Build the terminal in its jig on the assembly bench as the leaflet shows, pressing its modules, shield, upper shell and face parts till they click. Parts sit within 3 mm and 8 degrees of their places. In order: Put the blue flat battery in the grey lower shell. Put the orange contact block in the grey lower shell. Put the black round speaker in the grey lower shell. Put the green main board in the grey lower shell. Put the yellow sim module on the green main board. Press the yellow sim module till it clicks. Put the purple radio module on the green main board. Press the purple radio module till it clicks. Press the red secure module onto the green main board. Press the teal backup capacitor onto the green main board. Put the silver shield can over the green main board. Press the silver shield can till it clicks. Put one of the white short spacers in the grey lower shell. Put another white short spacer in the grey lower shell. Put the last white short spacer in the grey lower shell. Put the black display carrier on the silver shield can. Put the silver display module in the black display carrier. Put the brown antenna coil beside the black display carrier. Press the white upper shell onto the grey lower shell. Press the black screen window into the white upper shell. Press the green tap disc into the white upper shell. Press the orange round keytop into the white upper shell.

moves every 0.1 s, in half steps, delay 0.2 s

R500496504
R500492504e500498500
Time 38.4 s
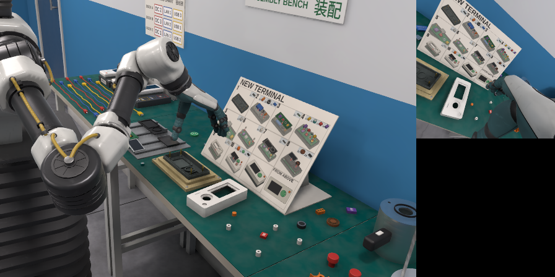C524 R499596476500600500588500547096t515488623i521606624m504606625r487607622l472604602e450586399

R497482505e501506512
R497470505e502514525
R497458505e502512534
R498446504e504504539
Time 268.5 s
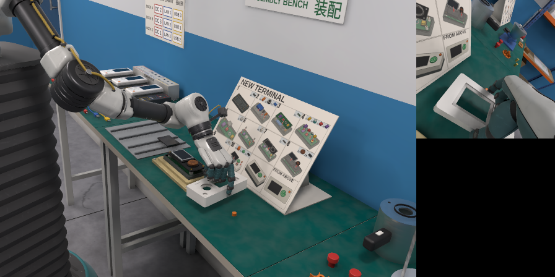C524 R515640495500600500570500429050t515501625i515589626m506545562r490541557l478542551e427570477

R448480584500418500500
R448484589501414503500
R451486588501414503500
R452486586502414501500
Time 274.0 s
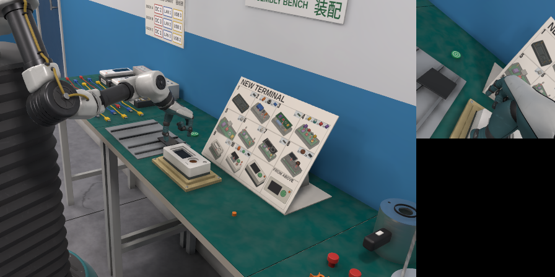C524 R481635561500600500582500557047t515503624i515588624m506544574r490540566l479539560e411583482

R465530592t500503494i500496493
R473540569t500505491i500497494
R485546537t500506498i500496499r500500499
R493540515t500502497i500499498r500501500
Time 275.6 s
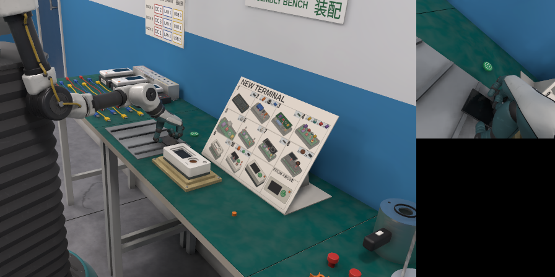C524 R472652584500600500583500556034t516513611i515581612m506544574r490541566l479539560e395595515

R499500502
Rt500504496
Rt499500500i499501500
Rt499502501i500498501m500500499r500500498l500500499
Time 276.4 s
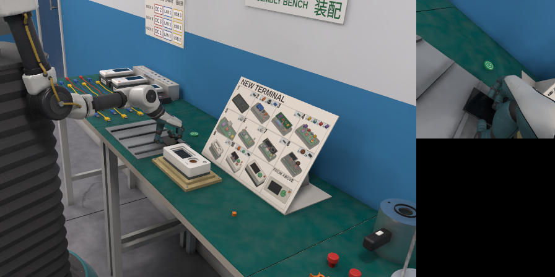C524 R472654584500600500583500556029t516517608i516577609m506544572r490540564l479539558e395595515

R498484499t500504499i500497499m500500497
R498466499t501502499i500499499m500500497r500500497l500500498
R500448496t501503499i500498499m500500497
R509438471
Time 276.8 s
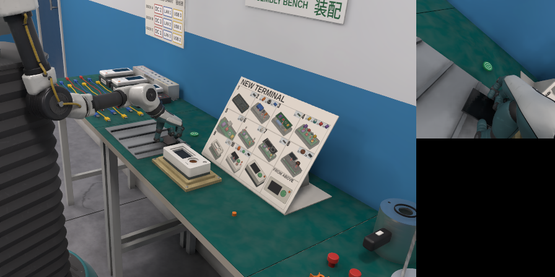C524 R472652584500600500583500556028t515517608i516576609m506544569r490540561l480539555e395595515

R519438440t500504499i500496499m500501498r500501498l500501499
R531454409t500505499m500501498
R537470391m500501498r500501498l500501498
R537480385m500500498
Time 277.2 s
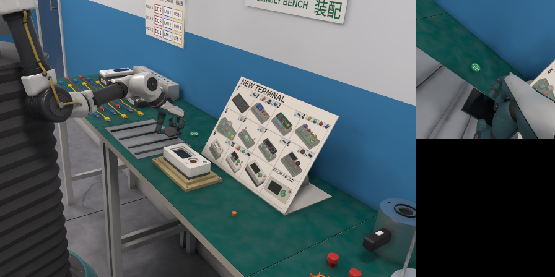C524 R475640576500600500583500556028t516517608i516577609m506544566r490541559l479540553e398594507

R537480385r499501498l500501499
R537482391l500501499
R534486401r500501499
R522504433t501506498i501494497r500501499
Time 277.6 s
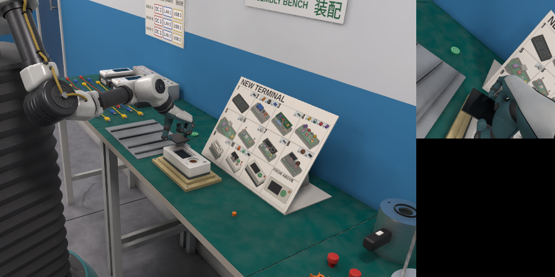C524 R483636552500600500583500556028t516517608i516577609m506545563r490542557l478541551e410582479

R511520466
R502520490t501508497i501492497
R500506500498500499500i501493498
R499498502m500501499
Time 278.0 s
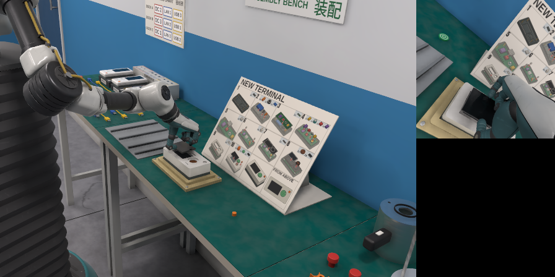C524 R488638540500600501583500556028t517517608i516576607m506545563r490543556l478542551e418568465

hold
hold
R500494500507496503500
R500492500514494508500
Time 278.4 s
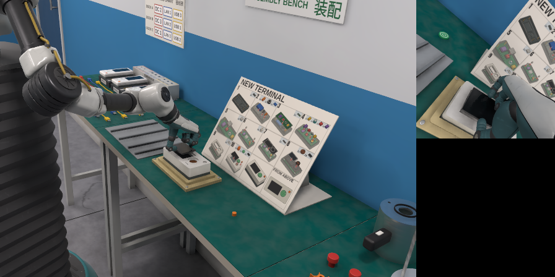C524 R488639539500600500583500556028t517518607i516577608m506546563r490543556l478542551e417569466

hold
hold
hold
R497504503
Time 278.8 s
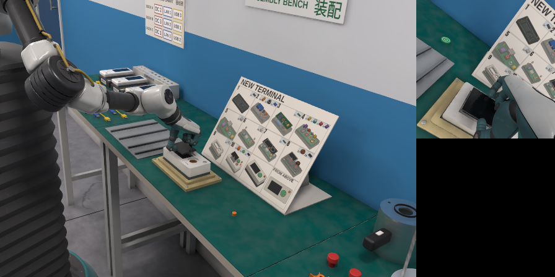C524 R488638539496600506581500559028t517518607i516577608m506546562r490543556l478542551e420565464

R496512505
R497512505
R498506504
hold
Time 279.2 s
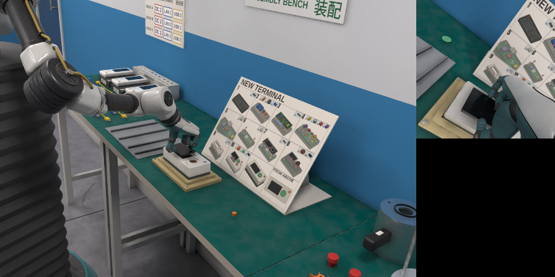C524 R487640540496600506581500559028t517518607i516577608m506546562r490543556l478542551e419567464

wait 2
R499498502499502502500
R499500502
R499504502
R499508502
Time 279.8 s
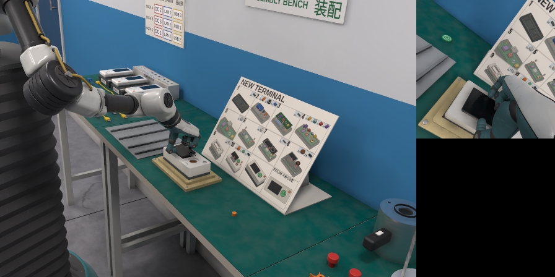C524 R487641540496600506581500558028t517518607i516577608m506546562r490543556l478542551e418568465

R499506502
hold
hold
R499498502t500505499i501494499
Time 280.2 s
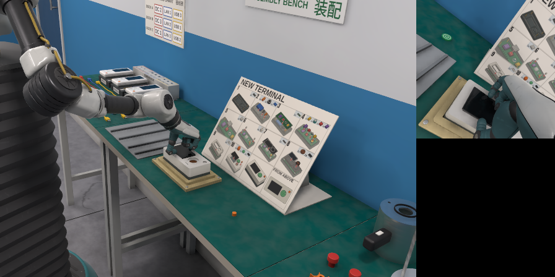C524 R487642540495600506582500558028t517518607i516577608m506546562r490543556l478542551e418569466

R499496502t500501500i500498500
R499494502t500499500i500501500
R499490502t499496502i499504503
R499486502499500497500t499496503i499505505
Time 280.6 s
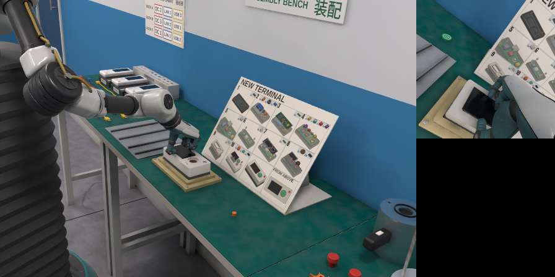C524 R487642540495600506582501558029t517518607i516577608m506546562r490543556l478542551e418569466

R499486502495500496500t499496503i499503503m500499503r500499502l500499502
R502490501492500494500t499498502m500499506r500499504l500499503
R504494502492500494500r500497505l501498506
Rm500500506r500499506l500499504
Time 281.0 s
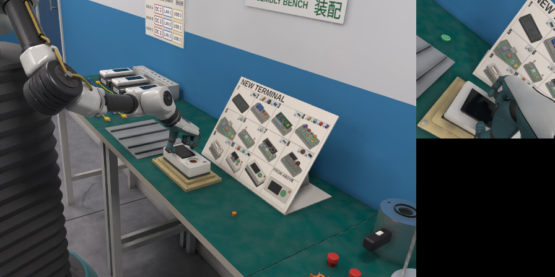C524 R487640540497600504582500558035t516513610i515582612m506545564r490542557l478541552e418568465

Rm500500505l500500503
R499498502498500499500m500499505r500500504l500500502
Rt501511496i502488496r500500503l501499503
Rt501512496
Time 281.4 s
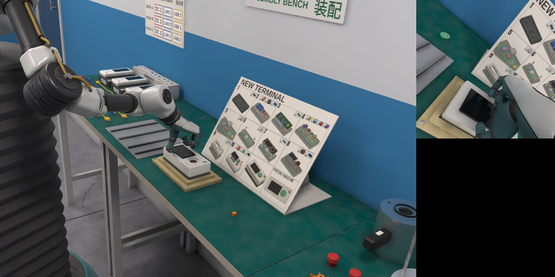C524 R488640540499600501582500558035t515513611i515581612m506544572r490541563l478540557e418569466

Rm500500501
Rt501508498i501494499
Rt501506499i501495500
Rt500497500i500499500
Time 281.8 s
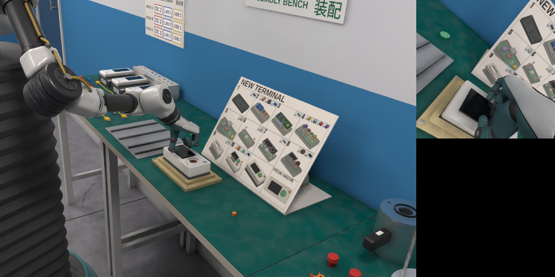C524 R488640540500600500582500558018t516524607i517570608m506543574r490540566l479539559e418569466

Rt500498499i501496498m500500498r500500499l500500499
Rt500501500i500498500m500500501r500500501l501500500
Rm500500501r500500501l500500501
Rt500501500i499501501m500500501l500500501
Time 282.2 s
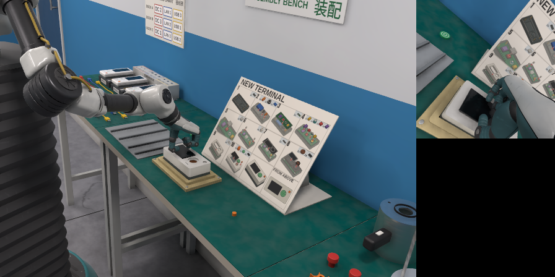C524 R488640540500600500582500558014t517525606i518565607m506543573r490540566l479539559e418569466

Rt500502499i500497499m500500499r500500499l500500499
Rt501501500i500500501m500501500r500500499l500500499
R499500502i500498499m500500499
R499508502i500501500m500500501l500500501
R499514502
R499514502
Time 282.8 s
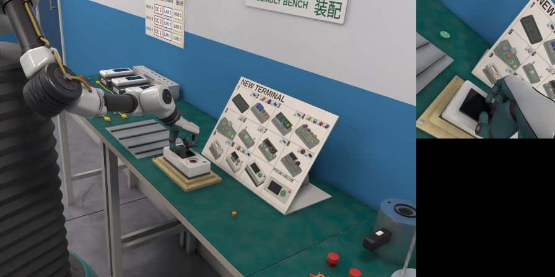C524 R488640539500600500582500558010t518529606i518564607m506544574r490540566l478539559e417570466

R497510501
R497510501
Rt499500501i499501502
hold
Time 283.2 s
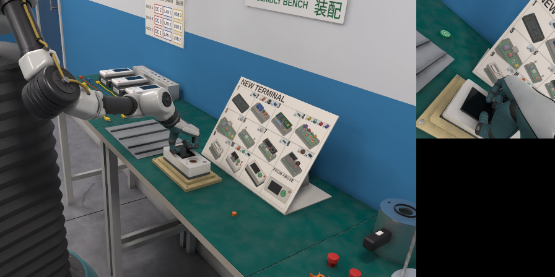C524 R488642540500600501582499558009t518529606i518564606m506543575r490540566l478539560e416571468

hold
R498496499
R498486499i499502503
R499492502
R498504504i500501500
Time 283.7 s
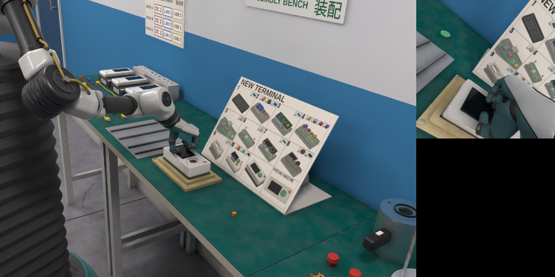C524 R488641539500600501582500558010t517529606i518565608m506543575r490540566l478539560e417571468

R497514503i500499499
R496516500
R496516500t501500500
Ri500500501
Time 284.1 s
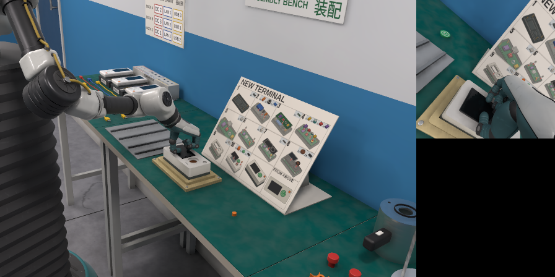C524 R488641540500600501582499558010t517529606i518565607m506543575r490540566l478539560e416571468

hold
hold
R496510498t501501500i500499501m500500499l501500499
R497506497t501504500i500497500m500500497r500500497l501500497
R499504497
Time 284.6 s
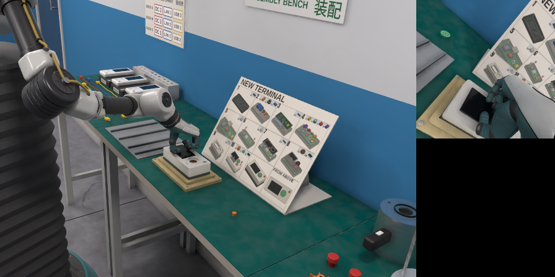C524 R488642540500600501581499558009t517530605i518565606m506543575r490540566l478539560e416572468

R500504496m500500497r500500497l501500497
R499504493t500501500m500500497r500500497l500500497
R500504491t500499500i500500501m500500497
R501506494m500500497r500501498l500501498
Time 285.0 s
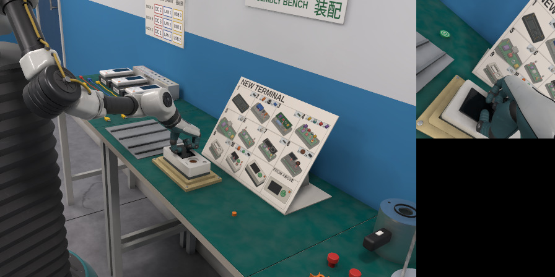C524 R489642540500600501582499558005t518533605i518562606m506543571r490540562l479539556e417571468

R500508496t500497501l500501500
R499508497m500500501r500501501
Ri499502502m500500502r500500502l500500502
Rm500500503r500500502
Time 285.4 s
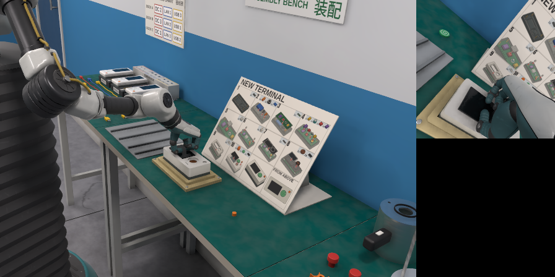C524 R489642539500600501581499558005t518532605i518561605m506543568r490541560l479540555e417571468

Rr500500502l500499502
Ri499503502m500500502r500500502
R497504497m500500502l501500502
R496494500
R490486507t499497501r500500501
R485482517t500498501
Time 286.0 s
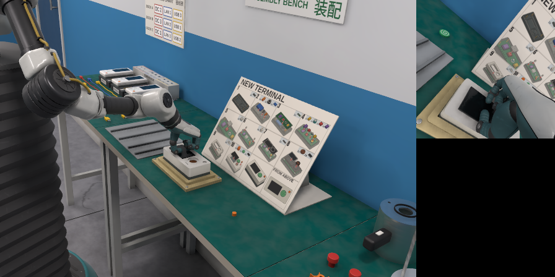C524 R489642539500600501581499558006t518532605i518562606m506543572r490541564l479539558e417571467

R476484533m500500502r500500502l500499501
R467488549
R466494550
R473500540
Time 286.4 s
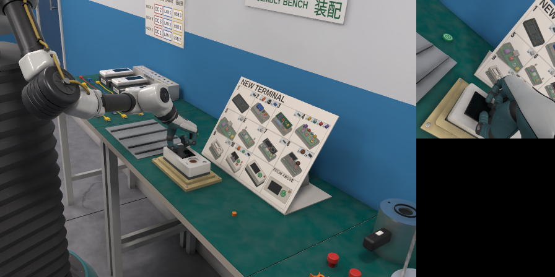C524 R485639543500600500582500558009t518530606i518564607m506543573r490541565l479539559e416572468

R484506526
R492510512
R496510505
R499506502
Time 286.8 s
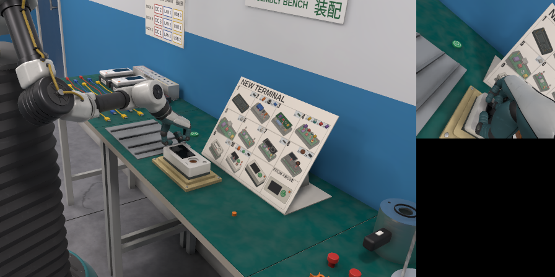C524 R481640550500600500582500558009t518530606i518564607m506543574r490541566l479539559e410579474

R500502500
R502500496
R503498495
R505498494
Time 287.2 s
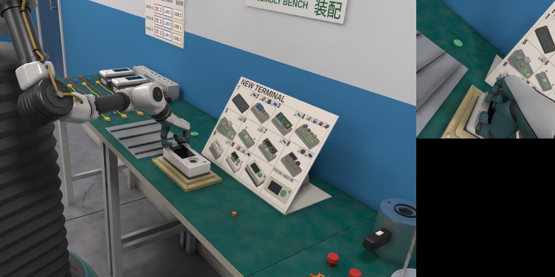C524 R481642550500600500582500558009t518530606i518564607m506543574r490541566l479539559e409581476

hold
hold
hold
R501492498
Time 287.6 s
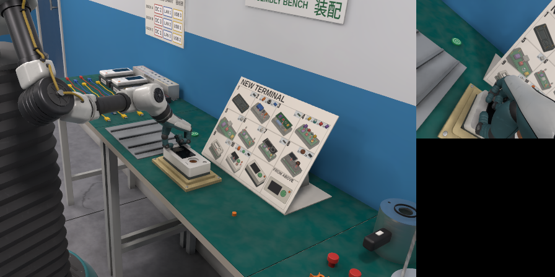C524 R481642549500600500582500558009t518530606i518564607m506543574r490541566l479539559e410580474

R503488493
R514490480
R523494464
R528498458
R526500463
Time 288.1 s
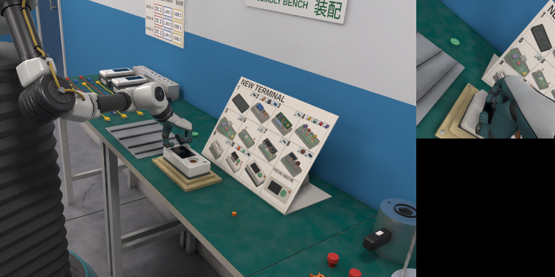C524 R483640547500600500582500558009t518530606i518564607m506543574r490541566l479539559e412577472

R514502478
R504504491
R500506500
R499510502
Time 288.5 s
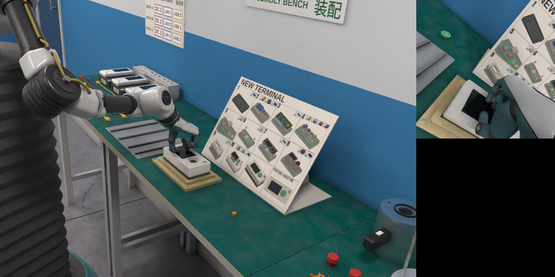C524 R488641539500600500582500558009t518530606i518564607m506543574r490541566l479539559e417570467

R499508502
Ri500501501
hold
hold
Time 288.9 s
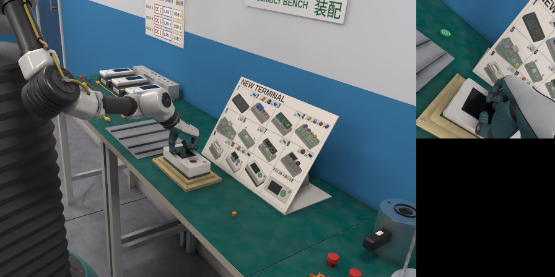C524 R488642539500600501582500558009t518530606i518564607m506543574r490541566l479539559e416571467

R499498502t499494502i499506501
R498490504t499493502i499507502
R499472511t499492501i499507501
R502460525
R507474562t500499499i500500499
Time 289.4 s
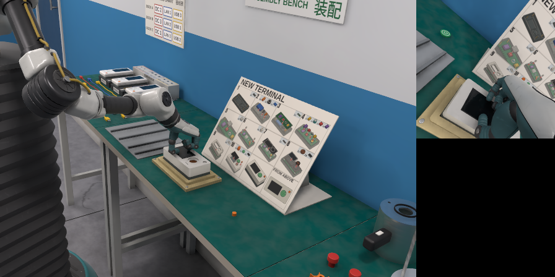C524 R488641539500600500582500558017t517524607i517570608m506543574r490541566l479539559e417571467

R511498602t500500499i500501499
R513514625
R512518631t500498500i500502500
R512518631498502499500
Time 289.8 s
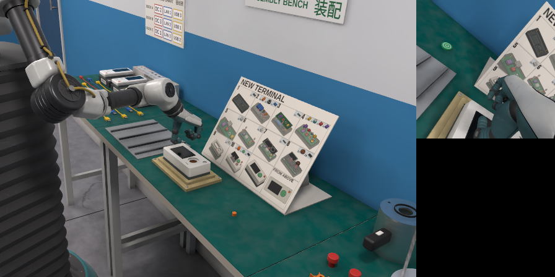C524 R490638554500600501582500558021t517522606i517572607m506543574r490541566l479539559e416578477

R513518629t499497500i499503500
R512518627
R513518625t499497500i499503500
R513518620501502498500
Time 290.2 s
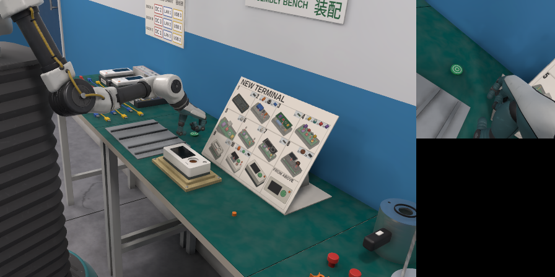C524 R493642580499600500582501557024t516519606i516574607m506543574r490541566l479539559e412589510

R512518613
R507524580
R504530544
R501522512
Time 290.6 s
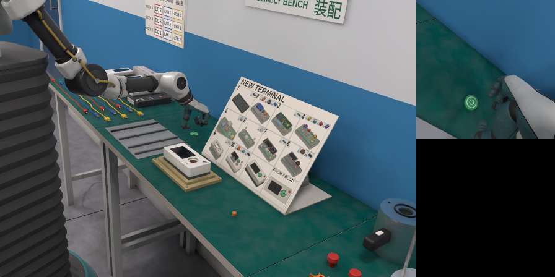C524 R495647605499600500582501557028t516517607i516576607m506543574r490541566l479539559e414584538

hold
hold
hold
hold
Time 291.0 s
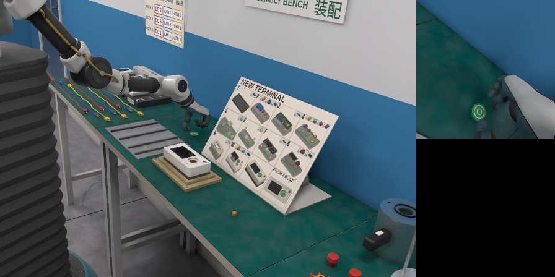C524 R496651608499600500583501556028t516517607i516576607m506543574r490541566l479539559e416580546

hold
hold
hold
R497496497
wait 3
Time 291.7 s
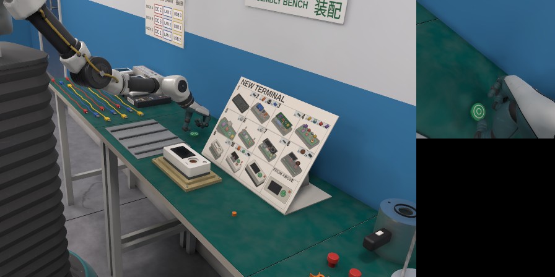C524 R496651608500600500583500556028t516517607i516576607m506543574r490541566l479539559e416581546

R496506500
R491516500
R491520500
R494516499501500498500
R496510498
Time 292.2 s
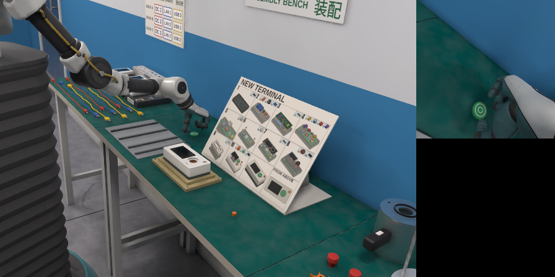C524 R495653608500600500583500556028t516517607i516576607m506543574r490541566l479539559e416580546

R496504498t501505500i501495500
R498500499
Ri501495500
Rt500502500i500495500
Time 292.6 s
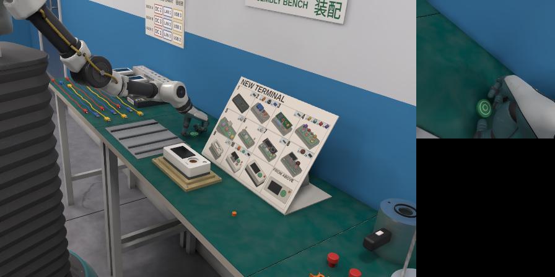C524 R495656608500600500583500556027t516518607i516576607m506543574r490541566l479539559e416580547

Rt500502500i500495501
Ri500495501
Rt500503500i500499500
Rt500501499i500498498
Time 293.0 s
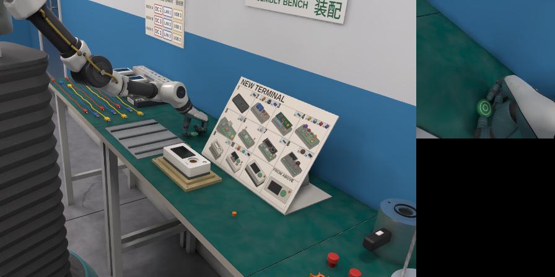C524 R495656608500600500583500556018t517523607i517569608m506543574r490541566l479539559e416580547

Rt500503499i501496498m500500498r500500498l500501498
Rm500500497r500500497
R498492499t501504499m500500497l501500497
R496484498m500500497r500500497l500500498
R498464495i500495499m500500497r499500497l500500498
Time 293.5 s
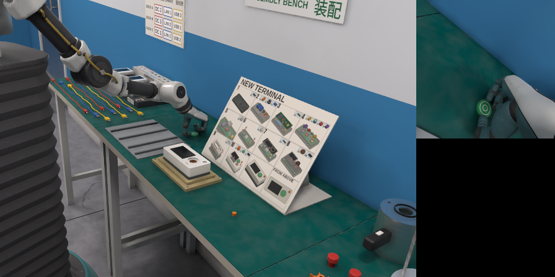C524 R495656608500600500583500556017t517524607i517567608m506543572r490541564l479540557e416580547

R499446484t500504498i501494498m500500497l500501498
R499446445500504500500t499505498i501493497m500500497r500500497l500501498
R499460403500506500500
R499472378500508500500t500506498i502491497m500500497r500501497l500501498
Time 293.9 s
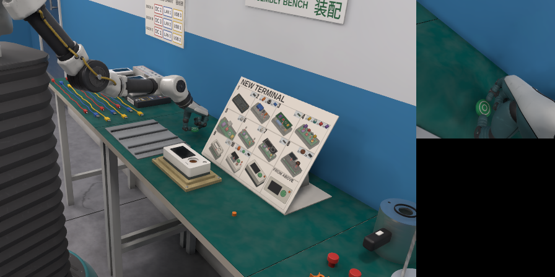C524 R495649605501600500583499556016t518524607i517568608m506543568r490541561l479540555e414583543

R502474371500508500500
R501478368499508502500
R500478370499508502500i501492496m500501498r500501498l500501498
R501478373499508502500
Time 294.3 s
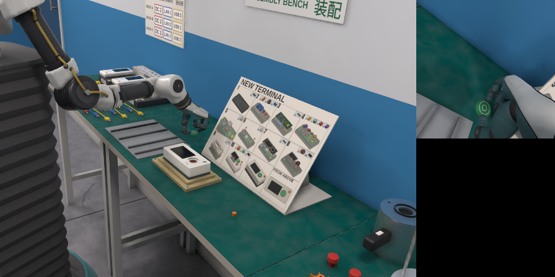C524 R496643581501600500586499551016t517524607i518567609m506543565r490541558l478541553e413589520

R501478373500508500500
R502478371500508500500
R502478371500508500500
R502478376500508500500
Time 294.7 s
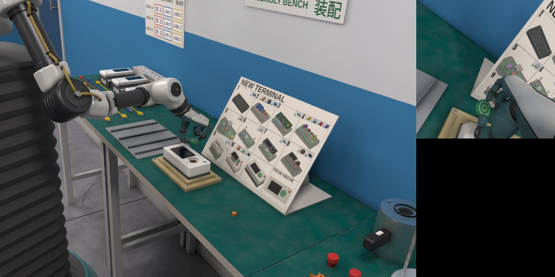C524 R496639554501600500589499546017t517524607i517567608m506544563r490542556l478542551e415584491

R501484388499506502500
R498502422499504502500
R499520460
R498518486
